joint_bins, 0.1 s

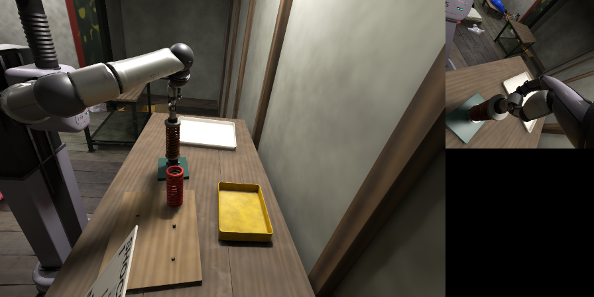R joints 115 40 85 85 -41 -83 -57, 463 -43 278, 0 0 -100, -25 97 0, 18, tips 14 25 104, 20 56 106, 7 56 106, -8 36 47. Torso joints 753. Base. Camera 572 -757 539, 10 86 -50, 99 -5 12

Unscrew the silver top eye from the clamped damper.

140 136 118 147 111 149 174 143 128 124 128 128 131 128 127 134 127 128 128 128 129 128 128 128
